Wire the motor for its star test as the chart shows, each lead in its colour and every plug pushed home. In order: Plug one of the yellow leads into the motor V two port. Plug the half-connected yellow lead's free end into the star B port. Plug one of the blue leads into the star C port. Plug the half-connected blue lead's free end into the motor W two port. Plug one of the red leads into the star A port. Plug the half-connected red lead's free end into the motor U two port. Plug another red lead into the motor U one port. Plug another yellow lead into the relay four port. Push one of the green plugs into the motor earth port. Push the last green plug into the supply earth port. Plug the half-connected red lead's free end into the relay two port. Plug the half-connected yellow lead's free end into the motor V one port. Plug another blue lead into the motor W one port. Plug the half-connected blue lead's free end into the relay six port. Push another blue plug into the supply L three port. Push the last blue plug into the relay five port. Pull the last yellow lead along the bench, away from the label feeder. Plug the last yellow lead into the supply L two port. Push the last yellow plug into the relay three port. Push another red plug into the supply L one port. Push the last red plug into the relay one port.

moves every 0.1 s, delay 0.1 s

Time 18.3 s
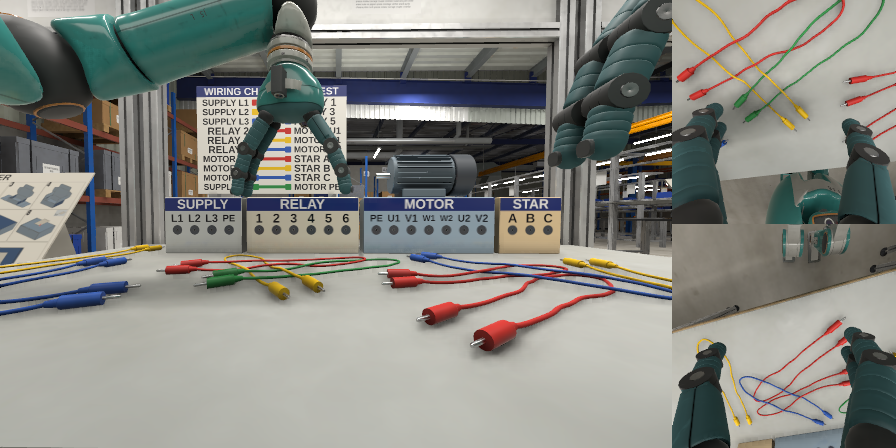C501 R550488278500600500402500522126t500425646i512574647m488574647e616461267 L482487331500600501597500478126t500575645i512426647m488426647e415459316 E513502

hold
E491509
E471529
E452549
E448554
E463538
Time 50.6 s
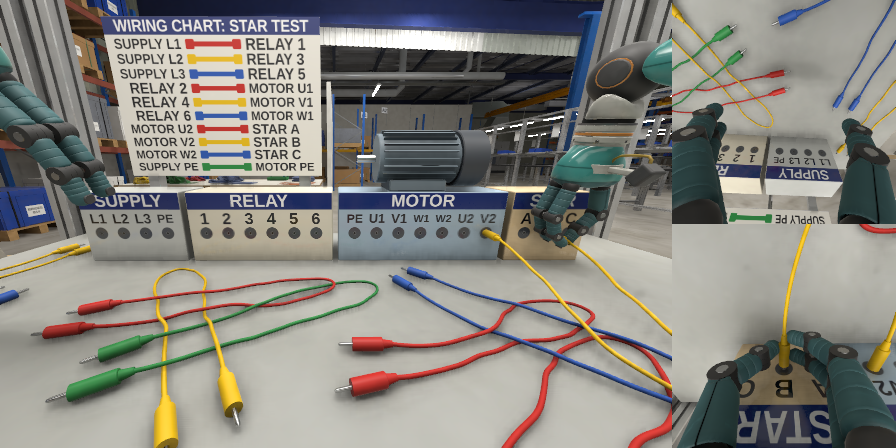C514 R593530346500599512400500496006t500488645i512510646m488512646e617474269 L420504307500598521400500500126t500575645i512426647m488426647e365458246 E500515

R499499504499500500500
R500499505
R500500506
R499500507
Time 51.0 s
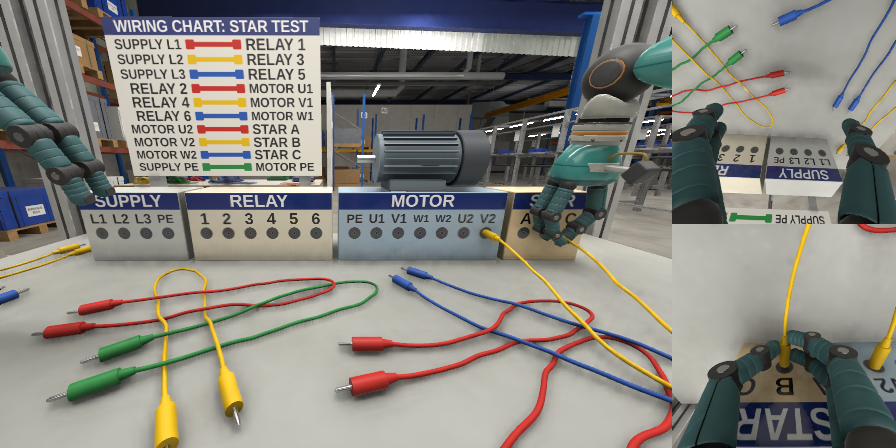C514 R594530347500600510400500496005t500489645i512510646m488512646e615474271 L420504307500598521400500500126t500575645i512426647m488426647e365458246 E500515

R499500508
R500499509
R499499508
R499499507
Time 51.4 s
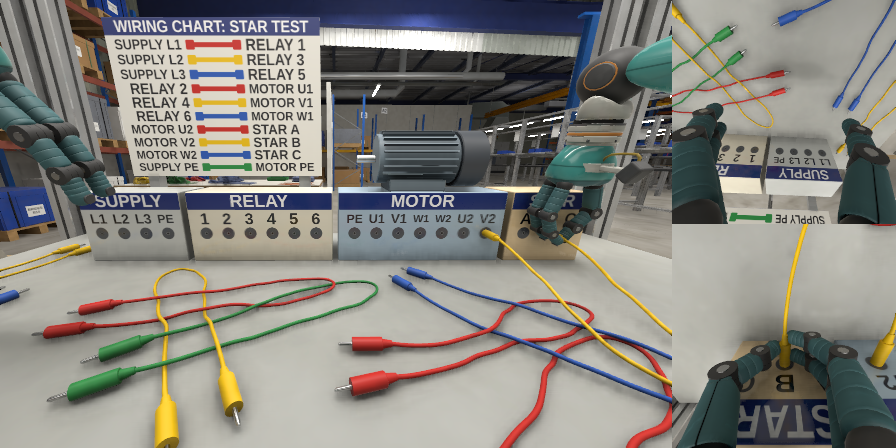C514 R594530348500600509400500496005t500489645i512510646m488512646e614474272 L420504307500598521400500500126t500575645i512426647m488426647e365458246 E500515

hold
hold
R499500502
R499500499t500524487i500482491
R499500499t500517491i500488494m500486494
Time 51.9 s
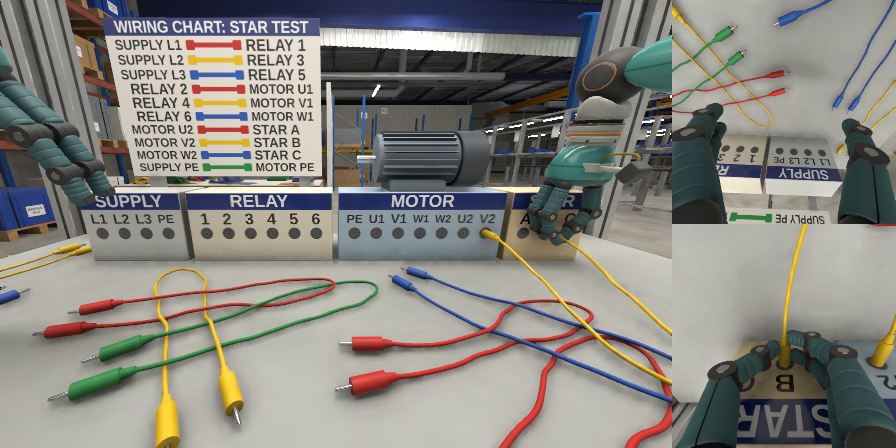C514 R594530348500600510400500496005t500489645i512510646m488512646e614474272 L420504307500598521400500500126t500575645i512426647m488426647e365458246 E500515

Rt500503497i500499498m500497498
Rt500494500i500507500m500505500
Rt500493501i500508501m500506501
Rt500493501i500508501m500507501
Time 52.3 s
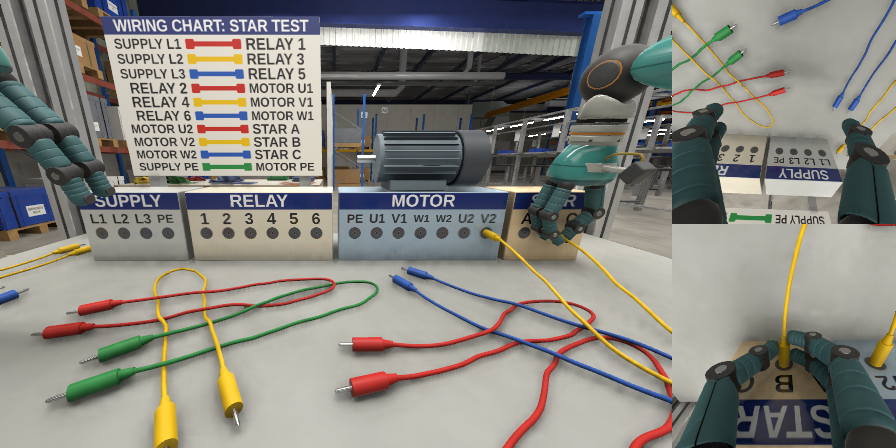C514 R593530348500599510400500496009t500486644i512511645m488513646e615474271 L420504307500598521400500500126t500575645i512426647m488426647e365458246 E500515

R500498499i500504501m500504501
R500489498t500499500i500501500m500501500
R497480497500499500500t500499500i500501500m500501500
R479480495499493500500e496489504
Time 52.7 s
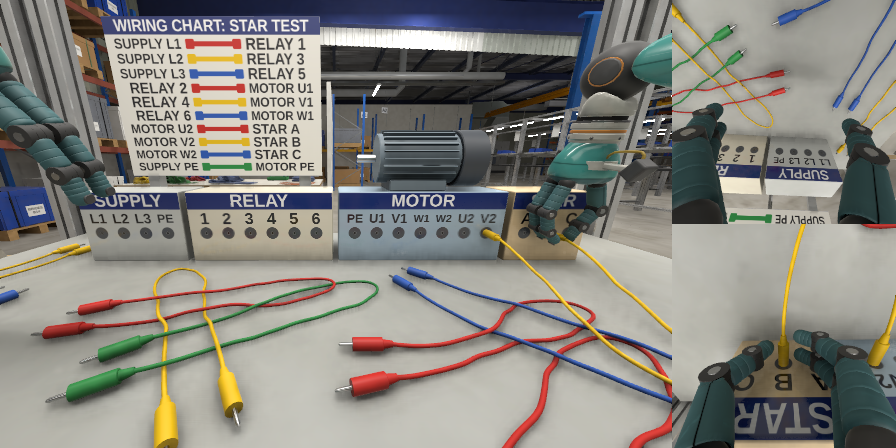C514 R593528348500599510400500496021t500480645i512518647m488519647e615474271 L420504307500598520400500500126t500575645i512426647m488426647e365458246 E500515

R459485493498486499500e490492510
R447493493497482499500e485498514
R444500493497481499500e482503517
R445503494498481499500e480504517
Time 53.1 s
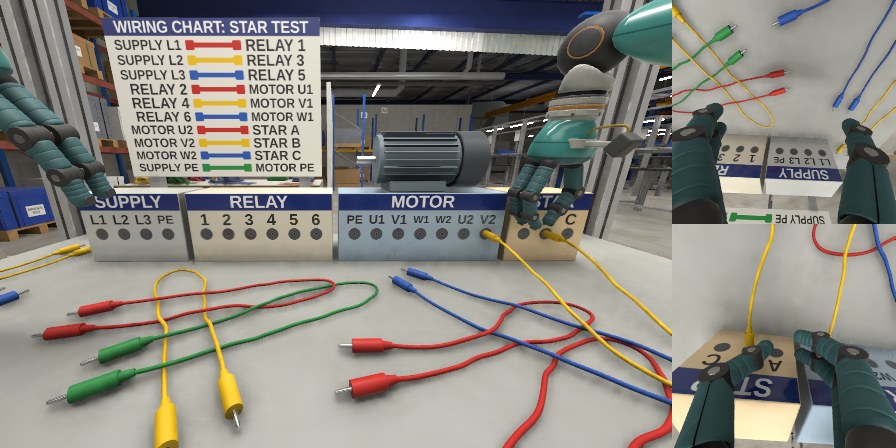C514 R579522345499600508402500478022t500480645i512519647m488519647e611471274 L420504307500598520400500500126t500575645i512426647m488426647e365458246 E500515

R444504493498480499500e476504518
R445506493497481499500e473505519
R445508494497481499500
R446511495498481499500
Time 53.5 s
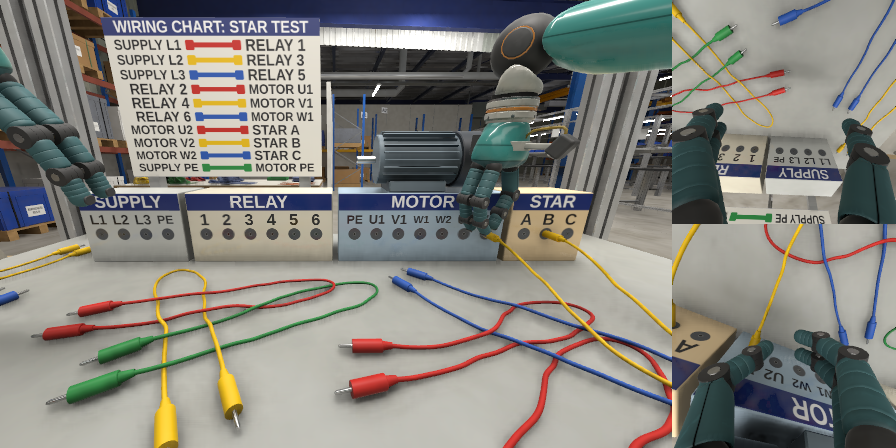C514 R555523342499600504412501452022t500480645i512519647m488519647e601473282 L420504307500598521400500500126t500575645i512426647m488426647e365458246 E500515

R448510495499482498500
R460512496499486498500
R474511498499491499500
R488507499
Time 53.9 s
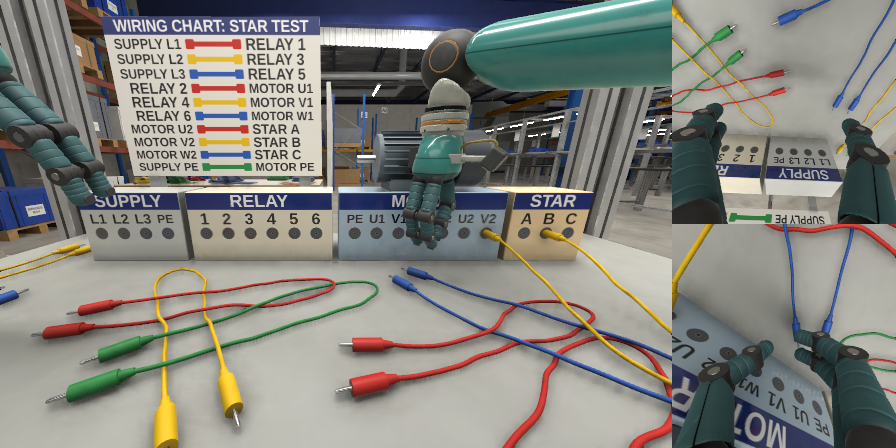C514 R534528340500600501428501431023t500480645i512519647m488519647e588476289 L420504307500598521400500500126t500575645i512426647m488426647e365458246 E500515

hold
R500500500
hold
R500501500
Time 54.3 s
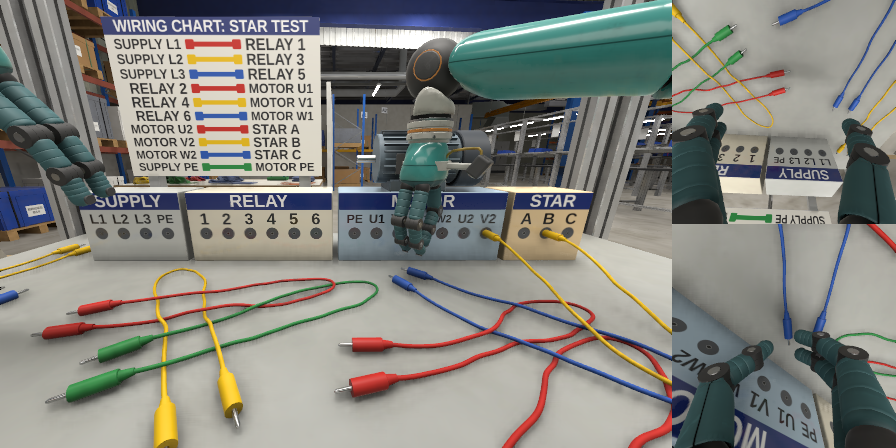C514 R531530339500600501430501429023t500480645i512519647m488519647e586477290 L420504307500598521400500500126t500575645i512426647m488426647e365458246 E500515

R500504499500499500500
R501508498
R501511497499498501500
R501512496499498501500
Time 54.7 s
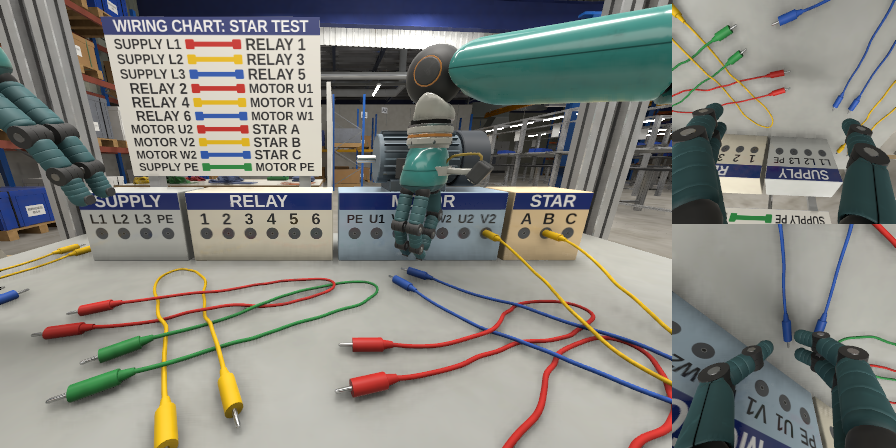C514 R531532339500600501431501428023t500480645i512519647m488519647e586478289 L420504307500598521400500500126t500575645i512426647m488426647e365458246 E500515

R500513497
R500513498500499500500
R500513498
R500512499500499500500
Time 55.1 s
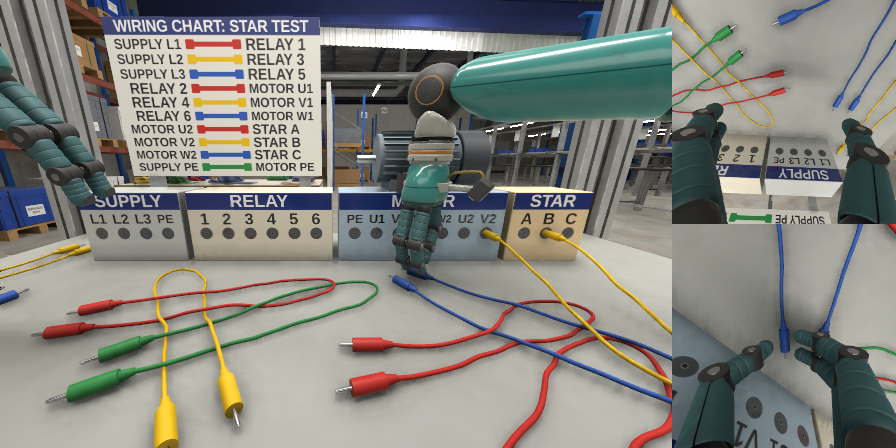C514 R531538338499600500432500426023t500480645i512519647m488519647e587481289 L420504307500598521400500500126t500575645i512426647m488426647e365458246 E500515

R500509500
R500506500
hold
hold
